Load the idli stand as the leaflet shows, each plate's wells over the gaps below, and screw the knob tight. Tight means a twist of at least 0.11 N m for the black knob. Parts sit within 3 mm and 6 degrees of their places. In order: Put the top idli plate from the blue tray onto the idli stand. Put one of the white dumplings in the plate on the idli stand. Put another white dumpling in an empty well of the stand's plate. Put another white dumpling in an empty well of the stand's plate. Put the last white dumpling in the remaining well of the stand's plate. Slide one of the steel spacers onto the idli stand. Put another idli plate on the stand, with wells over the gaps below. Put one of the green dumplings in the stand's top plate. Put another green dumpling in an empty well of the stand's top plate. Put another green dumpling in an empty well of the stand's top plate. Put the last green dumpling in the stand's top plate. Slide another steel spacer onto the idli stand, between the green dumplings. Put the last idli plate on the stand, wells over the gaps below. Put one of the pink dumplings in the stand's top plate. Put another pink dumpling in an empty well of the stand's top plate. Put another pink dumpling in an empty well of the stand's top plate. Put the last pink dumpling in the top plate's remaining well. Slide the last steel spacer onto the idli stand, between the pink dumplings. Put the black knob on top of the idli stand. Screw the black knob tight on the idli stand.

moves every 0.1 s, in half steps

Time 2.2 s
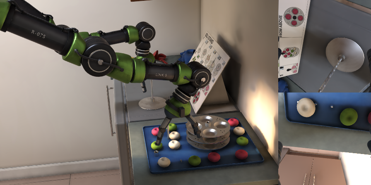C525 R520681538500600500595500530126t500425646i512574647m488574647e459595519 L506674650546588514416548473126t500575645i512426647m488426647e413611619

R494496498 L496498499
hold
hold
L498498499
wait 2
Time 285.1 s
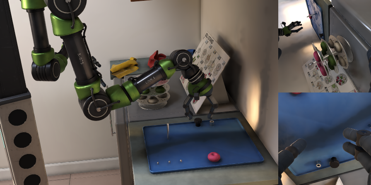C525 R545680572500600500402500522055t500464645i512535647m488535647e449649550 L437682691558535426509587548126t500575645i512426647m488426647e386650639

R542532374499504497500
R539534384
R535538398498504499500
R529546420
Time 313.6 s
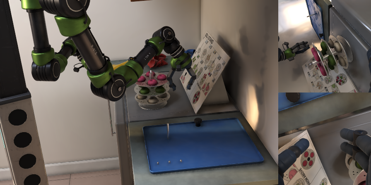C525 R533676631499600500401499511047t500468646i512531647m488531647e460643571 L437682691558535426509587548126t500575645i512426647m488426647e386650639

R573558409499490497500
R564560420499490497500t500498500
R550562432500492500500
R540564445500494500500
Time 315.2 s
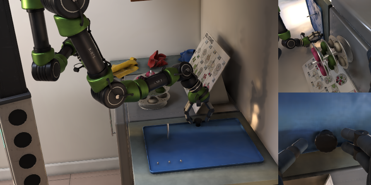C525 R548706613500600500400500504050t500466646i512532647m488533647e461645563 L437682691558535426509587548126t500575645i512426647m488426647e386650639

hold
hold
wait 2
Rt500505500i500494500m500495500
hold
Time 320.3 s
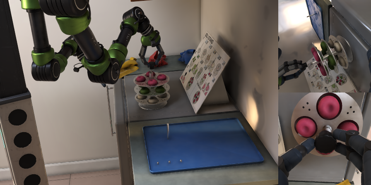C525 R501660672500600500403500476026t500478645i512520647m488521646e455636592 L437682691558535426509587548126t500575645i512426647m488426647e386650639

R486506515
hold
hold
hold
hold
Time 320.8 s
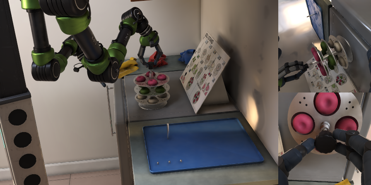C525 R500661673500600500403500476026t500478645i512520647m488521646e454635593 L437682691558535426509587548126t500575645i512426647m488426647e386650639

R499500497
R499504497
R499506497
R499508497
R499508497
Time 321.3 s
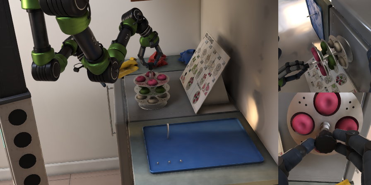C525 R500662673500600500403500476026t500478645i512520647m488521646e454635592 L437682691558535426509587548126t500575645i512426647m488426647e386650639

R499508497
R499506497
R499506497
R499506497
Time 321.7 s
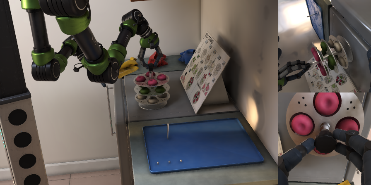C525 R500663673500600500403500476026t500478645i512520647m488521646e454635592 L437682691558535426509587548126t500575645i512426647m488426647e386650639

hold
R499504497
hold
R499504497
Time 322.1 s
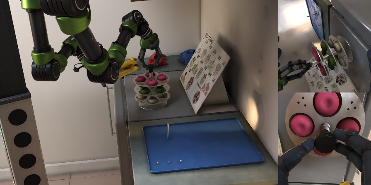C525 R500664674500600500403500476026t500478645i512520647m488521646e454636592 L437682691558535426509587548126t500575645i512426647m488426647e386650639

hold
R500502496
hold
hold
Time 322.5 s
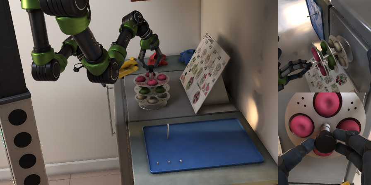C525 R500665673500600500403500476026t500478645i512520647m488521646e454636592 L437682691558535426509587548126t500575645i512426647m488426647e386650639

hold
hold
R499500497
hold
R499502497
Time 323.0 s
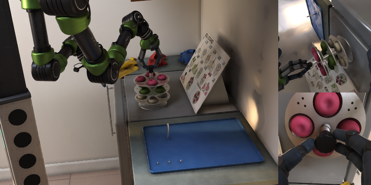C525 R500665673500600500403500476026t500478645i512520647m488521646e454636592 L437682691558535426509587548126t500575645i512426647m488426647e386650639

R499498497
hold
hold
Rm500494498
hold
hold
Rm500496499
hold
hold
hold
hold
hold
hold
hold
Ri500494498
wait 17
R499498497500506500500
R499498497500520500500
R499498497500532500500
R499498497500540500500
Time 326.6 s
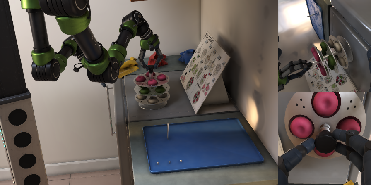C525 R500665673500600500401500484026t500478645i512520647m488521646e454635593 L437682691558535426509587548126t500575645i512426647m488426647e386650639

R499498497500542500500
R499498497500542500500
R499498497500542500500
R499498497500542500500
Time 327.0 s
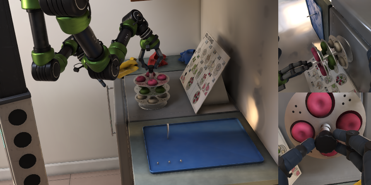C525 R500665673500600500400500506026t500478645i512520647m488521646e455633596 L437682691558535426509587548126t500575645i512426647m488426647e386650639

R499498497500542500500
R499498497500536500500
R499498497500524500500
hold
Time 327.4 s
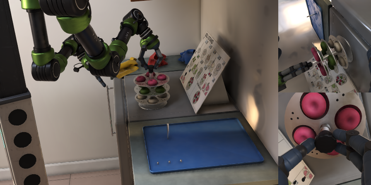C525 R500665673500600500403499526026t500478645i512520647m488521646e455631598 L437682691558535426509587548126t500575645i512426647m488426647e386650639

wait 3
Rt500503499i500497499m500498499
Rt500499500i500499500m500499500
Rt500498500i500502500m500502500
Rt500497500i500503500m500503500
Rt500496500i500504500m500504500
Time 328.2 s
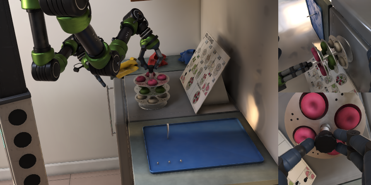C525 R500665673500600500404500528029t500476645i512522647m488523646e456631599 L437682691558535426509587548126t500575645i512426647m488426647e386650639

Rt500497500
Ri500503500m500501500
hold
hold
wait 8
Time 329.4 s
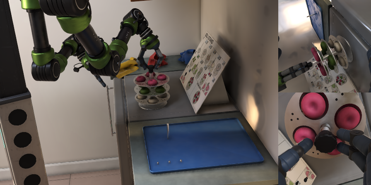C525 R500665673500600500404500528036t500473646i512526647m488525647e456631599 L437682691558535426509587548126t500575645i512426647m488426647e386650639

R499498497500488500500
R499498497500468500500
R499500497500448500500
R498500496500436500500
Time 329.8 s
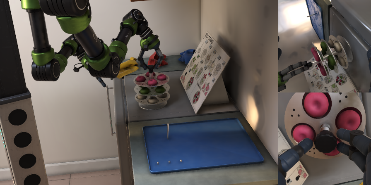C525 R500665673499600500401499511036t500473646i512526647m488525647e455632597 L437682691558535426509587548126t500575645i512426647m488426647e386650639

R498498496500430500500
R499498497503428499500
R499498497503428499500
R499498497503428499500
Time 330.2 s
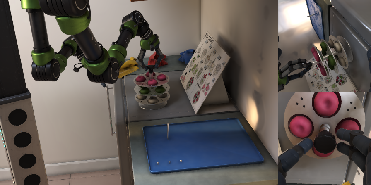C525 R500665673499600500404499473036t500473646i512526647m488525647e454636592 L437682691558535426509587548126t500575645i512426647m488426647e386650639

R499498497500430500500
R500498496500440500500
hold
hold
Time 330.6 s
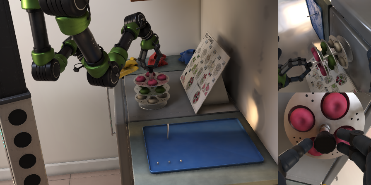C525 R500665673499600499416499446036t500473646i512526647m488525647e454638588 L437682691558535426509587548126t500575645i512426647m488426647e386650639

hold
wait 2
R500498500
hold
hold
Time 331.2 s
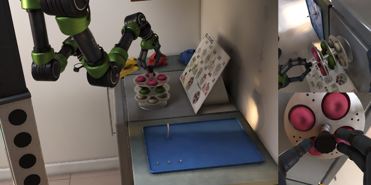C525 R500665673499600500417499445036t500473646i512526647m488525647e455638588 L437682691558535426509587548126t500575645i512426647m488426647e386650639

R499498497
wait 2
Rt500505500i500494500m500495500
hold
Rt500505500i500494500m500495500
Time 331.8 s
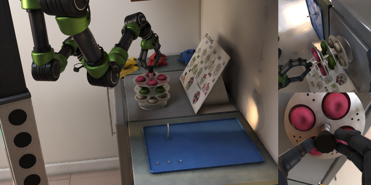C525 R500665674499600500417499445028t500477646i512522647m488522647e455638588 L437682691558535426509587548126t500575645i512426647m488426647e386650639

Rt500505500i500494499m500495500
Rt500501500i500498500m500499500
R499500497t500504499i500496499m500497499
Rt500506497i500495498m500496498
Rt500506498
Rt500506498i500494498m500495499
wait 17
R499498497501516498500
R499498497500548500500
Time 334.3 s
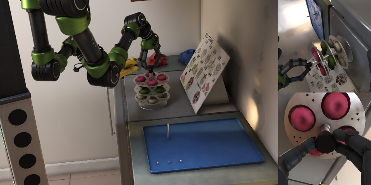C525 R500665673499600500415499448026t500478645i512520647m488521647e455638588 L437682691558535426509587548126t500575645i512426647m488426647e386650639

R499498497500578500500
R499500497500596500500
R499498497501604498500
R499498497501606498500
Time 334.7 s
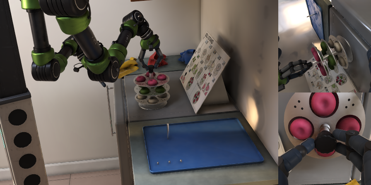C525 R500665673499600500400499495026t500478645i512520647m488521647e455635593 L437682691558535426509587548126t500575645i512426647m488426647e386650639

R499498497499590497500
R499498497498560499500
hold
R501498498500512500500
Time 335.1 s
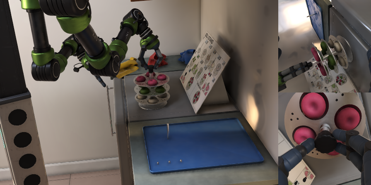C525 R500665673499600500404499527026t500478645i512520647m488521647e456631598 L437682691558535426509587548126t500575645i512426647m488426647e386650639

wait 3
R499498497t500503499i500497499m500497499
Rt500499500i500499500m500499500
Rt500498500i500502500m500502500
Rt500497500i500503500m500503500
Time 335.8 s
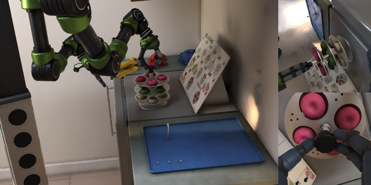C525 R500665673500600500404499528028t500476645i512521647m488523647e456631599 L437682691558535426509587548126t500575645i512426647m488426647e386650639

Rt500496500i500504500m500504500
Rt500498500
Ri500503500
hold
Rt500499500
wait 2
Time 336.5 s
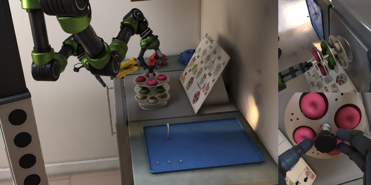C525 R500665673499600500404499528036t500473645i512526647m488526647e456631599 L437682691558535426509587548126t500575645i512426647m488426647e386650639

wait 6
R499500497500488500500
R499500497500468500500
R499500497500448500500
R498498496500436500500
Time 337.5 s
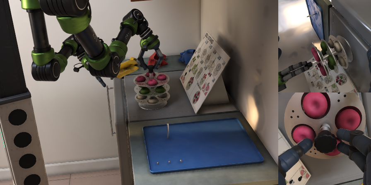C525 R500665673499600500401499516036t500473645i512526647m488526647e455632597 L437682691558535426509587548126t500575645i512426647m488426647e386650639

R497498498500430500500
R497498498501430498500
R499498497503428499500
R499498497503428499500
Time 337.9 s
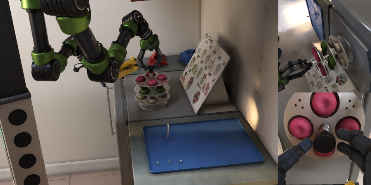C525 R500665673499600500402499478036t500473645i512526647m488526647e454635592 L437682691558535426509587548126t500575645i512426647m488426647e386650639

R499498497502428501500
R499498497500440500500
hold
hold
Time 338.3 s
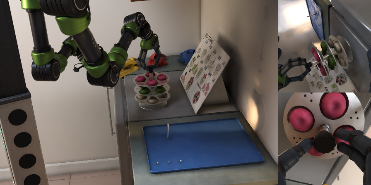C525 R500665673499600499415499447036t500473645i512526647m488526647e454637588 L437682691558535426509587548126t500575645i512426647m488426647e386650639

hold
R499498497502498501500
hold
hold
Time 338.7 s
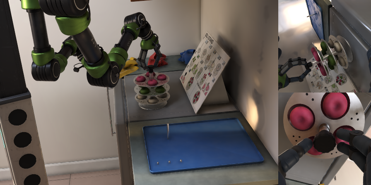C525 R500665674499600500417499445036t500473645i512526647m488526647e454638588 L437682691558535426509587548126t500575645i512426647m488426647e386650639

hold
Rt500504500i500495500m500495500
Rt500505500i500494500m500494500
hold
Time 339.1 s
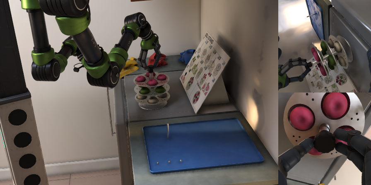C525 R500665673499600500417499445029t500476645i512522647m488522647e454638588 L437682691558535426509587548126t500575645i512426647m488426647e386650639

Rt500499500i500494500m500494500
Rt500499500i500494500m500494500
Rt500503499i500497499m500497499
Rt500507498i500496498m500496498
hold
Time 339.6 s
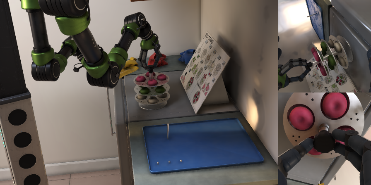C525 R500665673499600500417499445026t500476645i512519647m488520647e454638588 L437682691558535426509587548126t500575645i512426647m488426647e386650639

Rt500507498i500496498m500496498
hold
Rt500506499
Rm500495499
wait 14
R499498497500518500500
